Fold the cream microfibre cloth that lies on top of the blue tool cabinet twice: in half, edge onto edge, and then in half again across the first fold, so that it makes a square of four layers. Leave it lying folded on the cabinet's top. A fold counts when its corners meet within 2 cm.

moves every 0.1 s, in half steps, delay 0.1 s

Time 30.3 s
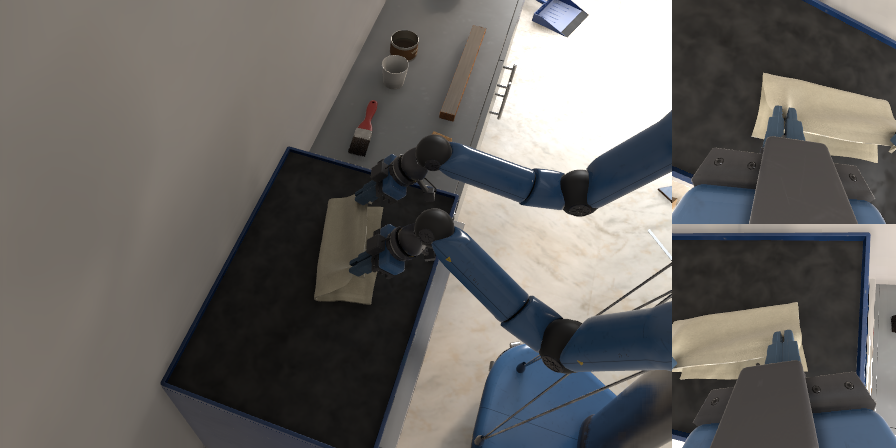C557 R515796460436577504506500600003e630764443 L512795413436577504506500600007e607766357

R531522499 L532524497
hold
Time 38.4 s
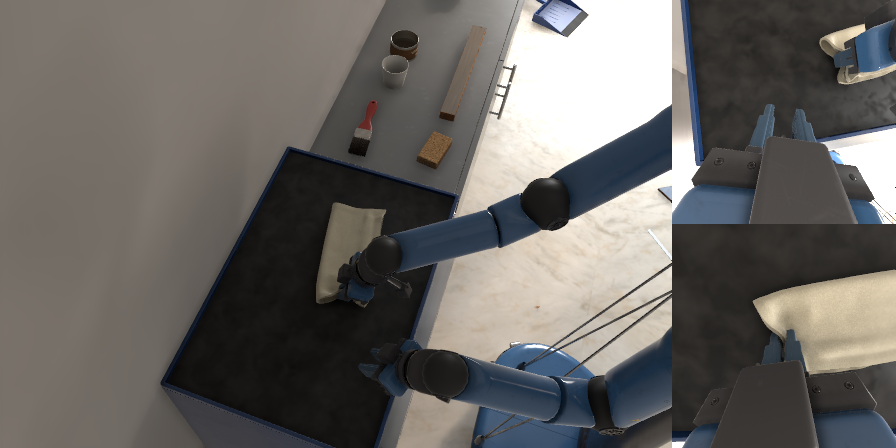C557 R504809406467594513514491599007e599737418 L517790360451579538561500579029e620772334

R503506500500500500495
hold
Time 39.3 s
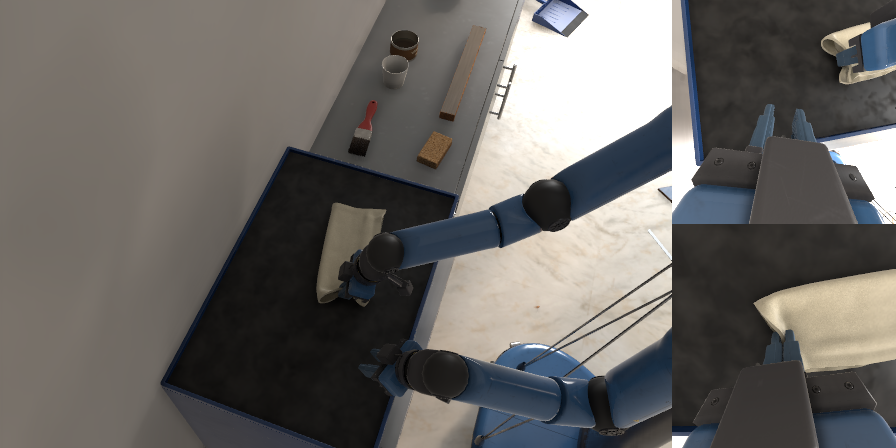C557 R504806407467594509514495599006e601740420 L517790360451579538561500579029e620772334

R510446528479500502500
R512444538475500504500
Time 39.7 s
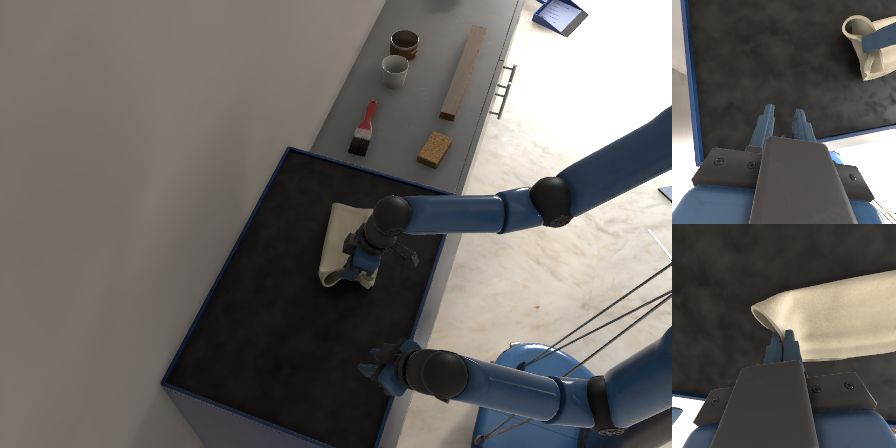C557 R507794415464593492514514598006e607748428 L517790360451579538561500579029e620772334

R510458569470502503500
R510468575469502504500
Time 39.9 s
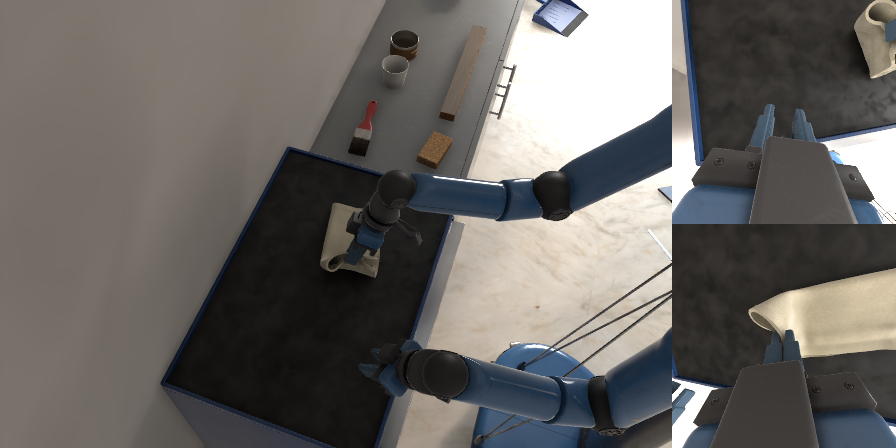C557 R508789423463591482514525596006e608749434 L517790360451579538561500579029e620772334

R509478576469502504500
R509494576469502504500
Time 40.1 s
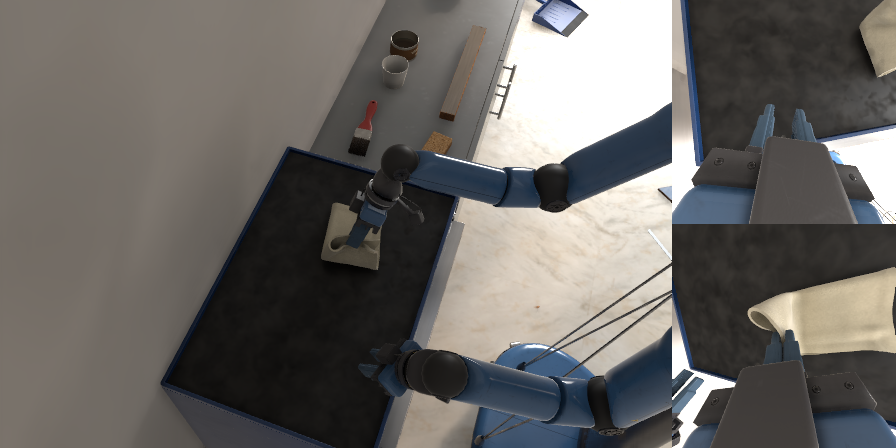C557 R509786433460587469515539591006e610751441 L517790360451579538561500579029e620772334

R512510576469502504500
R512524573471504506500
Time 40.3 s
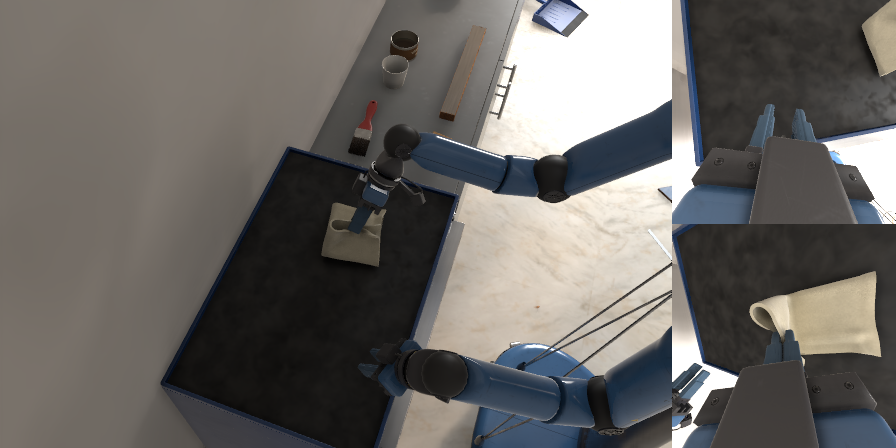C557 R510788439459583462515547587006e611751447 L517790360451579538561500579029e620772334

R510532569471504506500
R510538558473502505500
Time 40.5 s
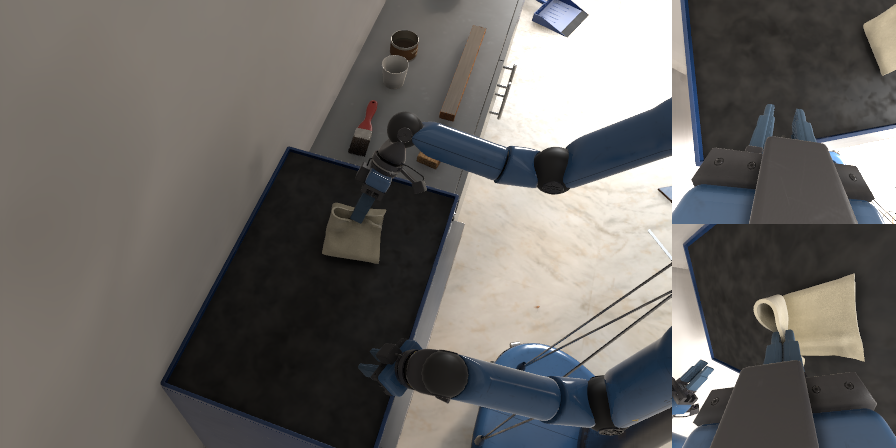C557 R511791447457578454515557581006e613751452 L517790360451579538561500579029e620772334

R508542548476502505500
R504542537480502504500
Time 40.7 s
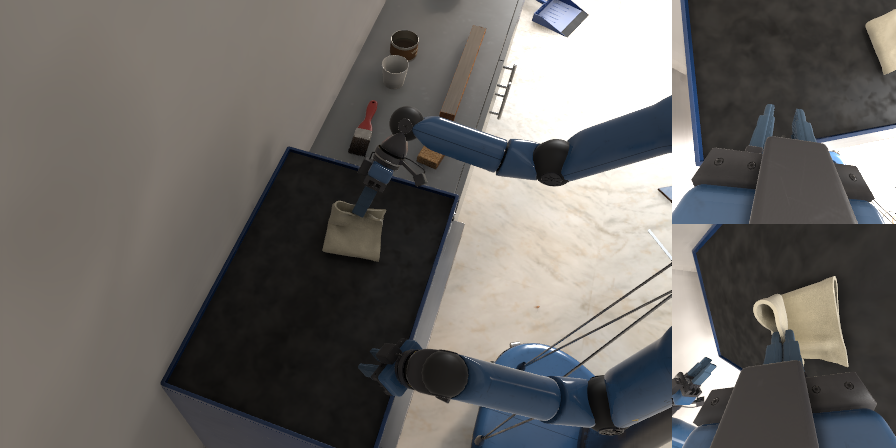C557 R512796453455572447514564575006e613750456 L517790360451579538561500579029e620772334

R503538527485502502500
R504532517487500502500
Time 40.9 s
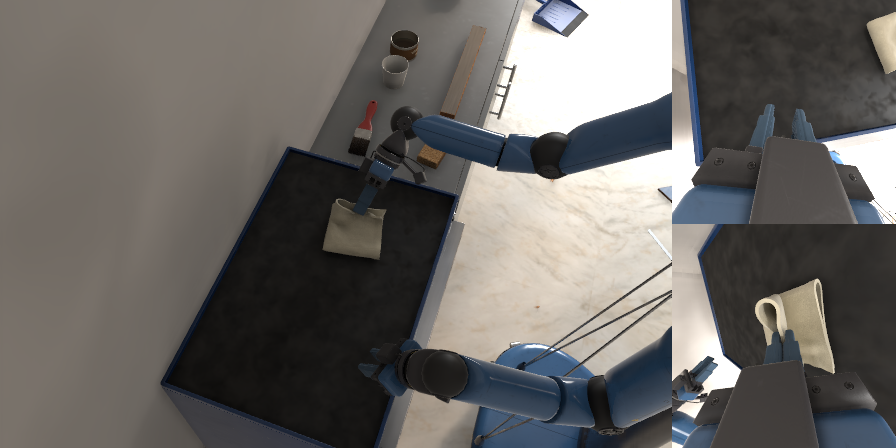C557 R512800456454568443514569571006e612748459 L517790360451579538561500579029e620772334

R503526511492500503500
R502514507496500502500
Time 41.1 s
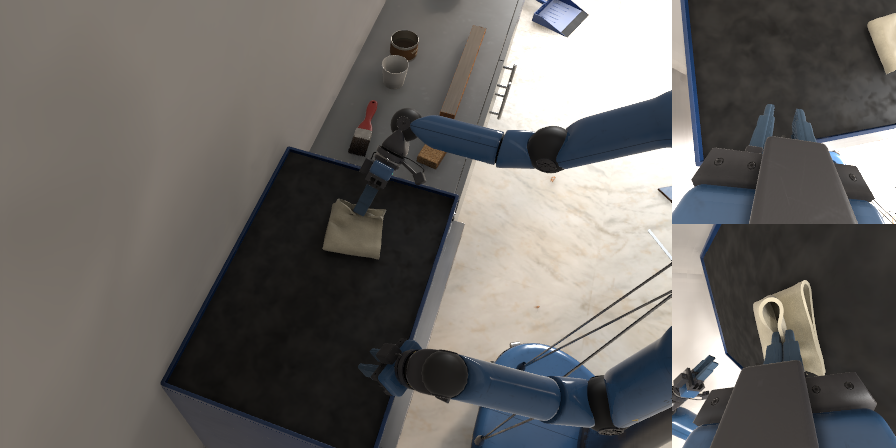C557 R513804457454565440513572568006e611747461 L517790360451579538561500579029e620772334

hold
hold
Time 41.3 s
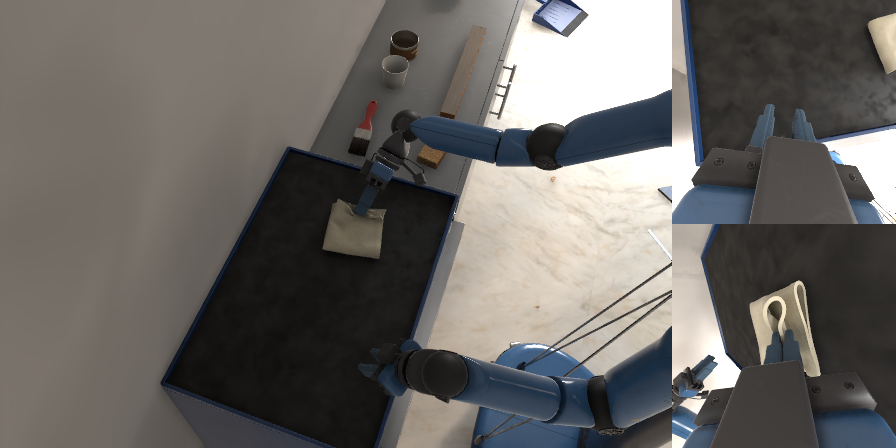C557 R513804457454565440513572568006e611746461 L517790360451579538561500579029e620772334

hold
hold
R500488506497500500500
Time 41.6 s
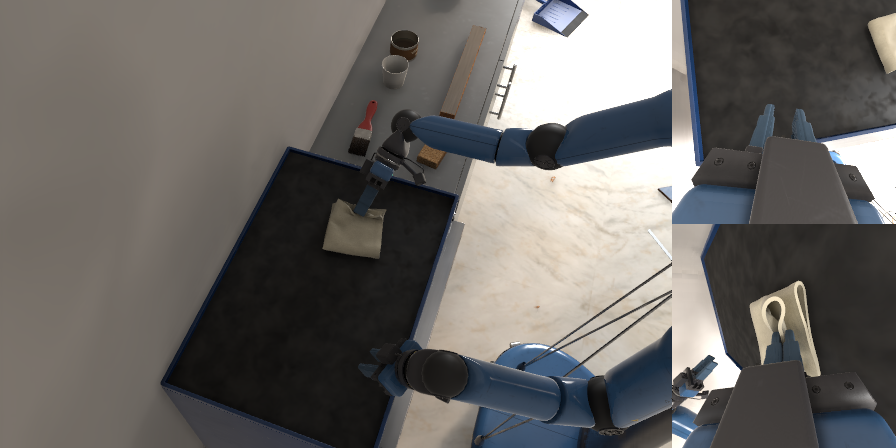C557 R513804457454565440513572568006e611746461 L517790360451579538561500579029e620772334

R501480511496498502500
R499486516494496500500
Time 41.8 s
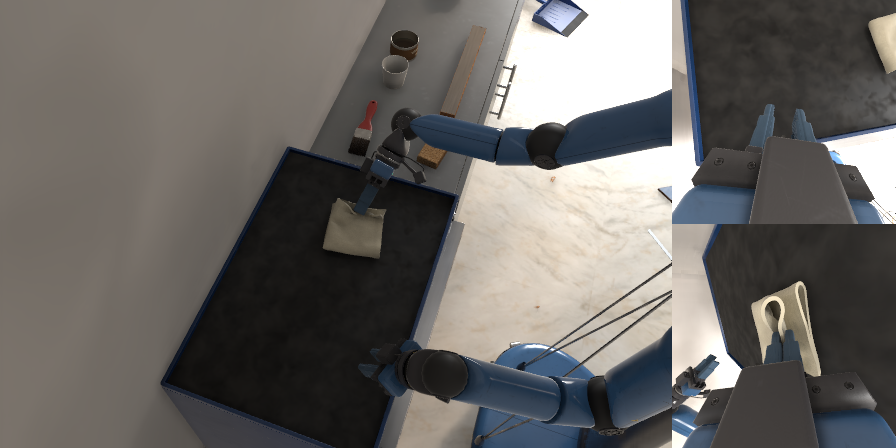C557 R512802459454564439512573567006e611746462 L517790360451579538561500579029e620772334

R499500513494496500500
R500508508497496500500
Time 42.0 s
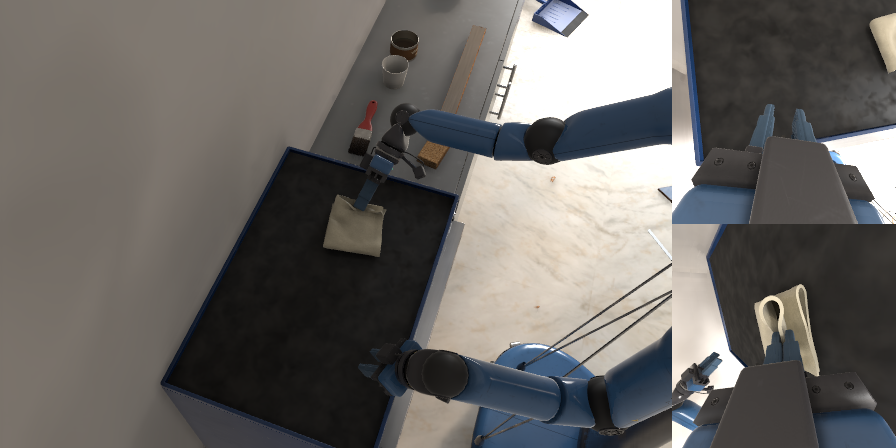C557 R512802460455563437511574566006e608743464 L517790360451579538561500579029e620772334

R502512504
R500508500
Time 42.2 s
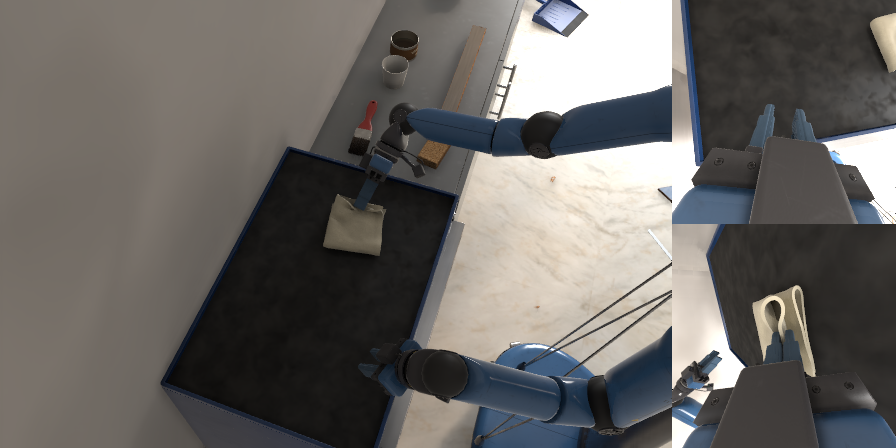C557 R512803461456563436510575566006e607741465 L517790360451579538561500579029e620772334

R500506500
R500502500
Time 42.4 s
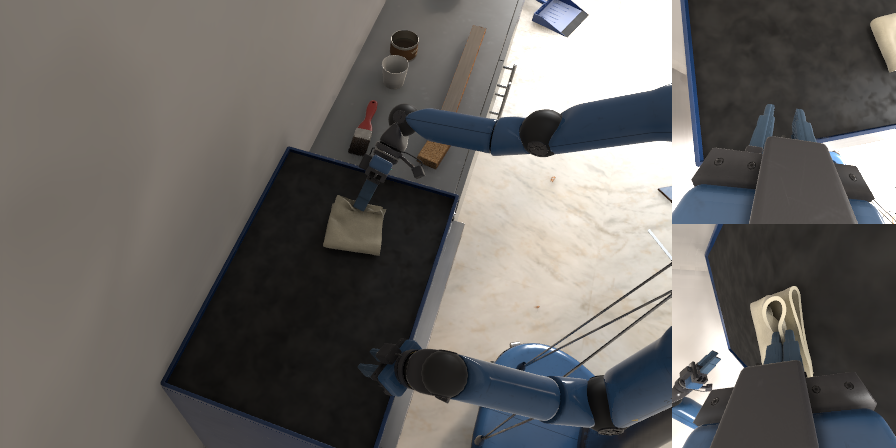C557 R512804461455563436510574566006e606740465 L517790360451579538561500579029e620772334

hold
hold
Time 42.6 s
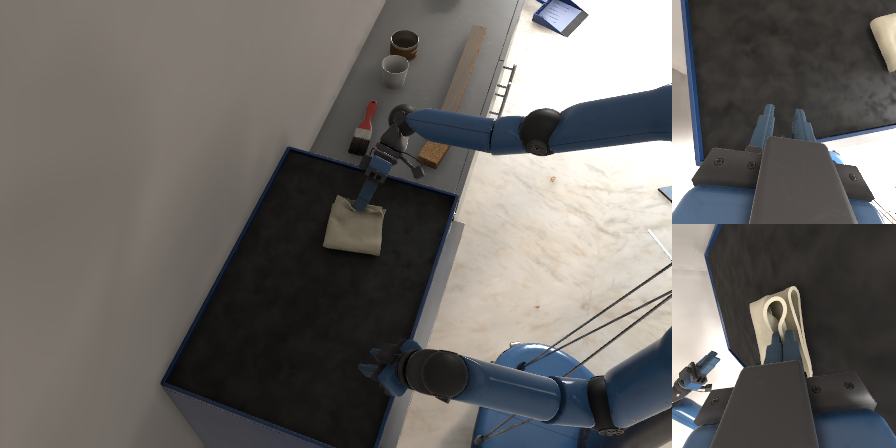C557 R512804461455563436510574566006e606740465 L517790360451579538561500579029e620772334

R501498499500500500515
R500498497500500500514
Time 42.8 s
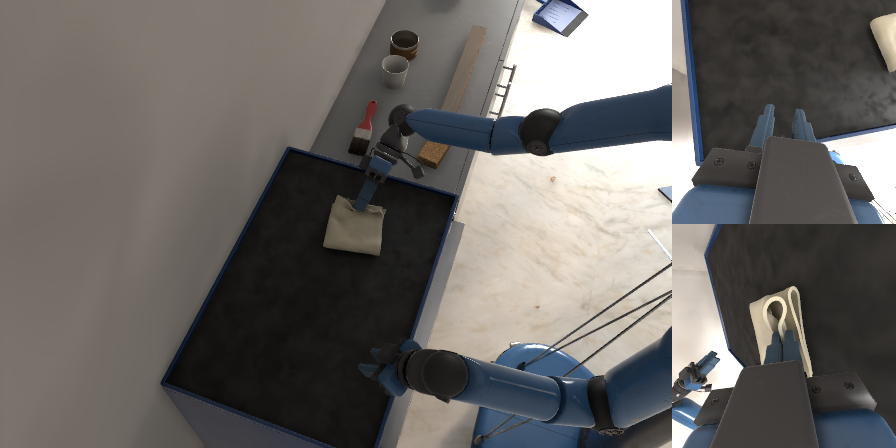C557 R512804461455563436511574566006e607741465 L517790360451579538561500579029e620772334

R501496496
R501494496
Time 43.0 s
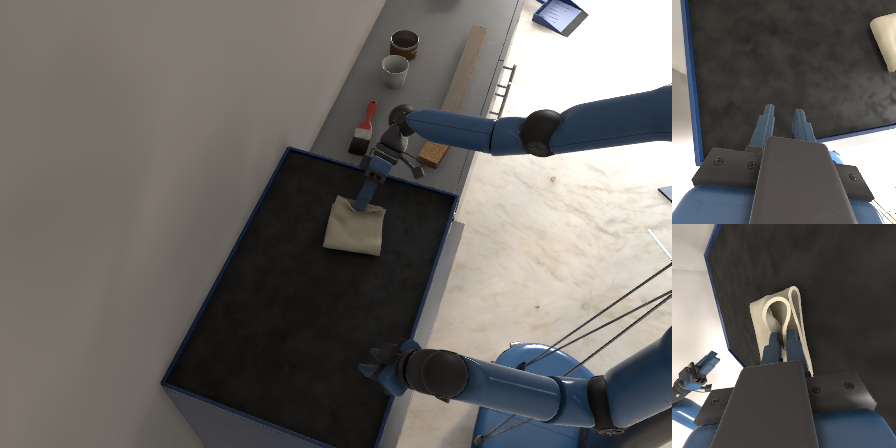C557 R512803460455563436510574566021e607741465 L517790360451579538561500579029e620772334

R500496497
R500496500
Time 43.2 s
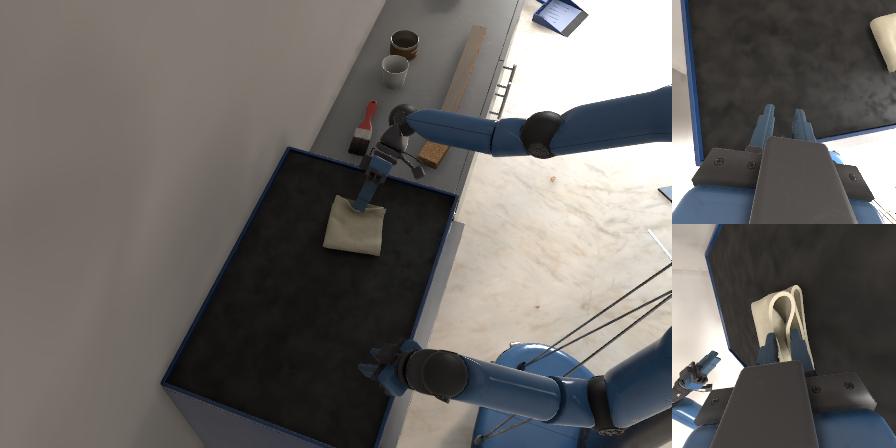C557 R512803460455563436510574566020e607741465 L517790360451579538561500579029e620772334

R503494506
R506490514
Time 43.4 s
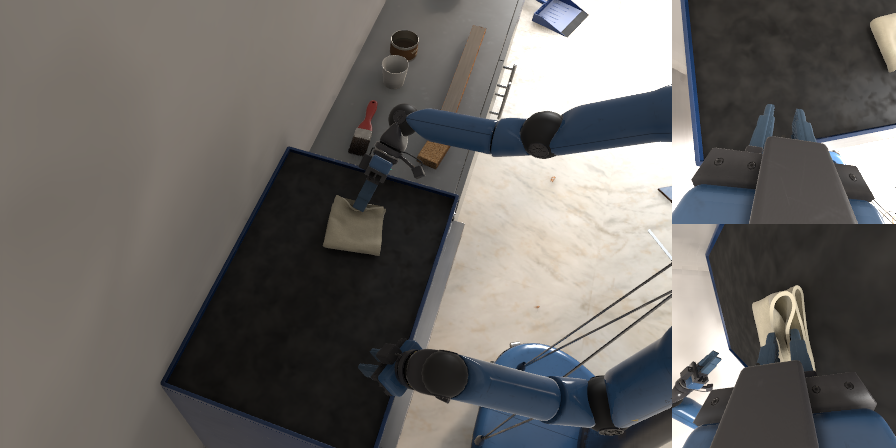C557 R513802461455563436511574566020e608742465 L517790360451579538561500579029e620772334

R511486532
R521482549501498501508
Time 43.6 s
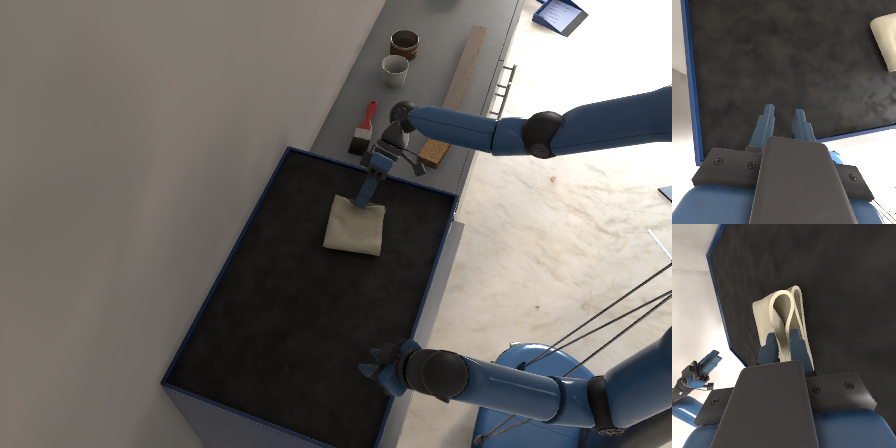C557 R514801465455563436510574566020e608742466 L517790360451579538561500579029e620772334

R531470555508498500500
R541458551515500498521
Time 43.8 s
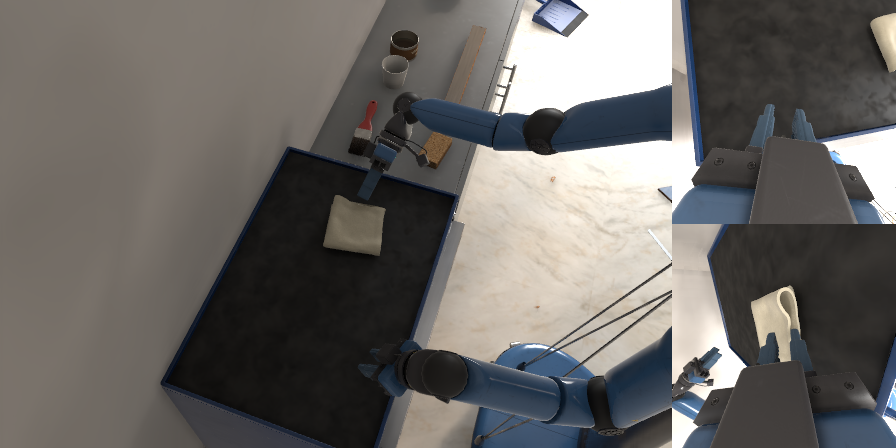C557 R517798470456565438510572568020e611743468 L517790360451579538561500579029e620772334

R547456535524500498500
R550458519528500496518
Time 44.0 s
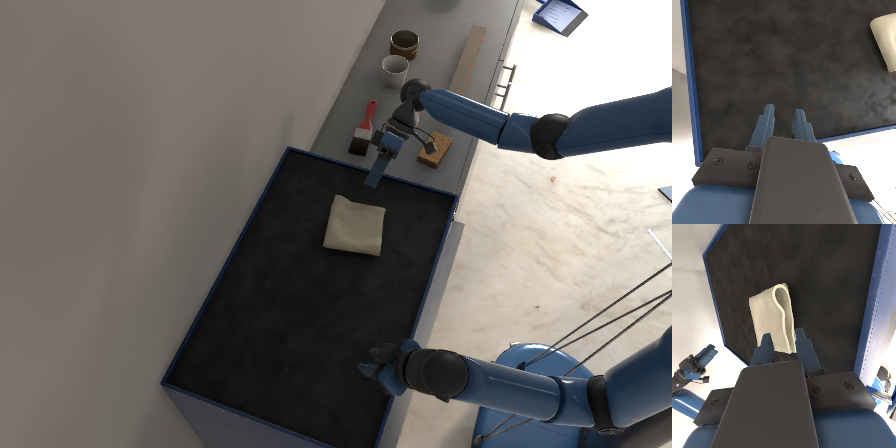C557 R523792475457572446511564576048e616749466 L517790360451579538561500579029e620772334

R546464509527500495500
R534474504522500496500
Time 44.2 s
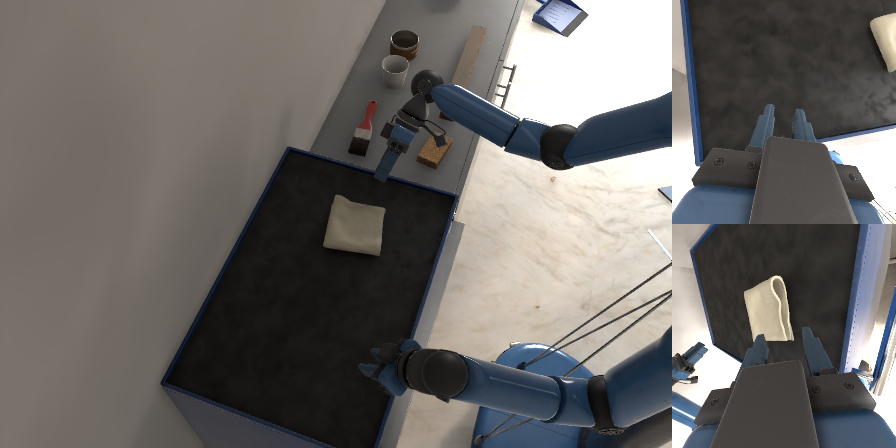C557 R527789476457576452512558581050e621753464 L517790360451579538561500579029e620772334

R517486502513500498500
R504496501
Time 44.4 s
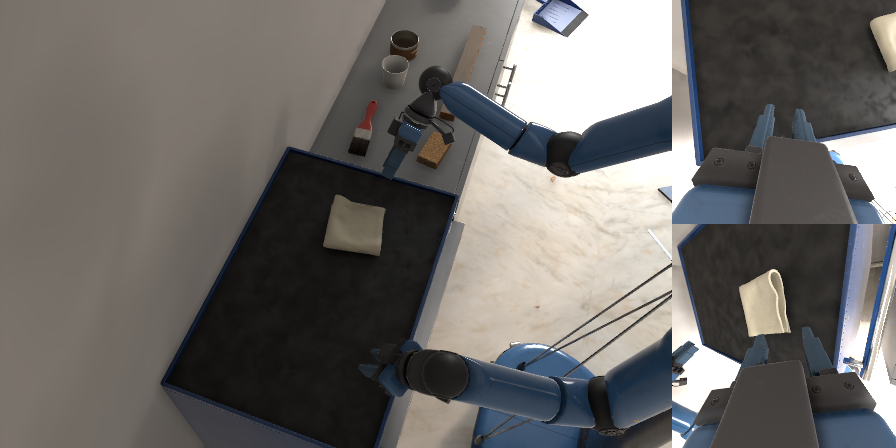C557 R530787476458579456513553584050e622755462 L517790360451579538561500579029e620772334

hold
hold
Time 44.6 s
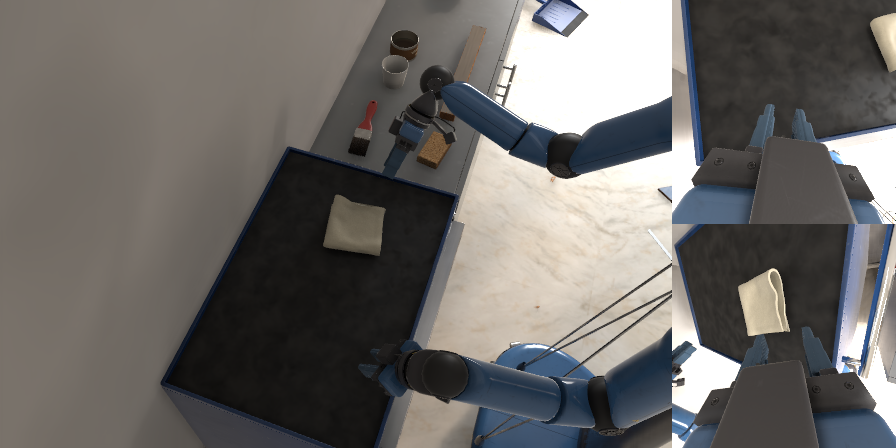C557 R529787476458579456513553584050e622755462 L517790360451579538561500579029e620772334

hold
hold
hold
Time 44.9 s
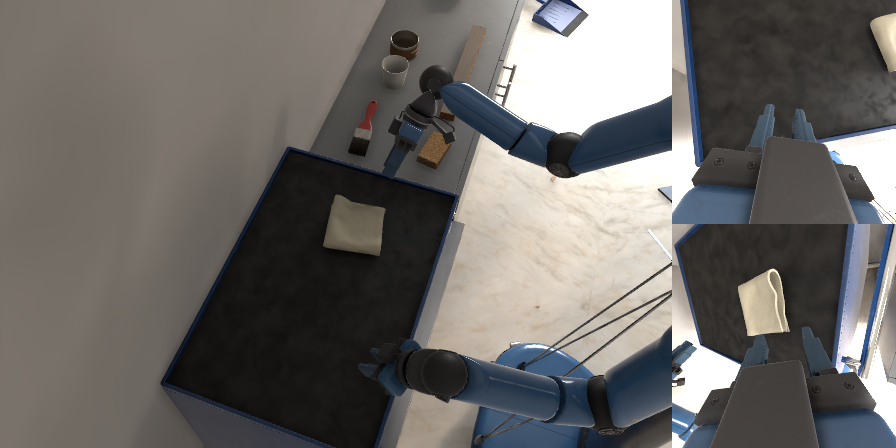C557 R529787476458579456513553584050e622755462 L517790360451579538561500579029e620772334

hold
hold
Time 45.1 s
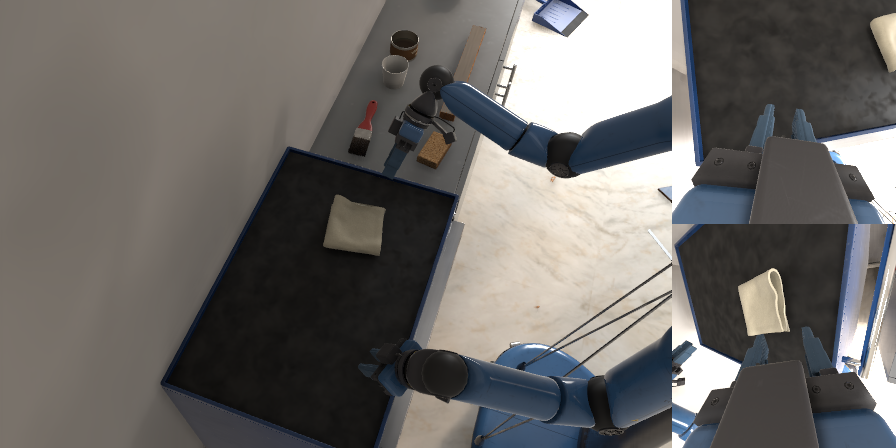C557 R529787476458579456513553584050e622755462 L517790360451579538561500579029e620772334

hold
hold
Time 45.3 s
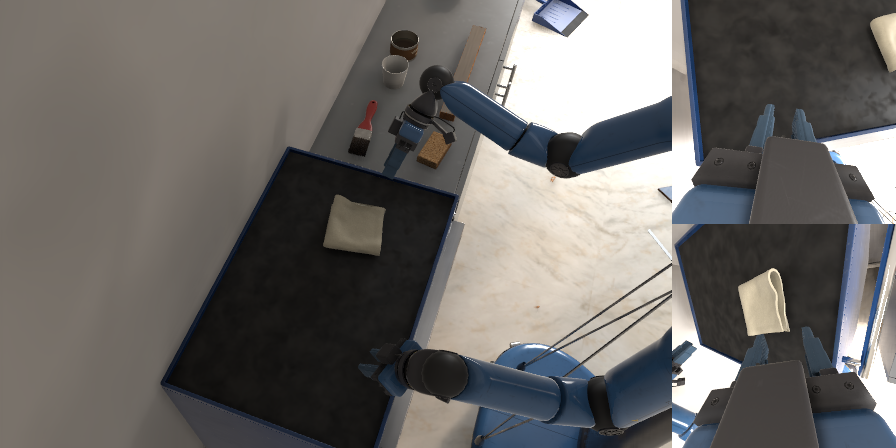C557 R529787476458579456513553584050e622755462 L517790360451579538561500579029e620772334

hold
hold
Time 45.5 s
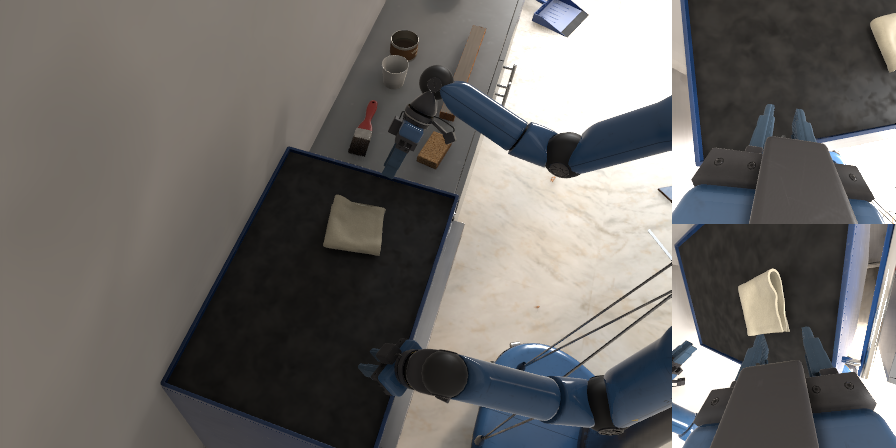C557 R529787476458579456513553584050e622755462 L517790360451579538561500579029e620772334

hold
hold
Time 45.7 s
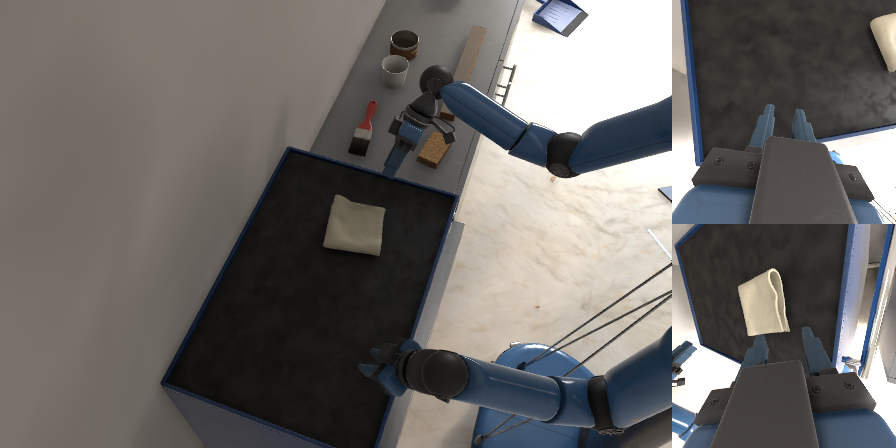C557 R529787476458579456513553584050e622755462 L517790360451579538561500579029e620772334

done
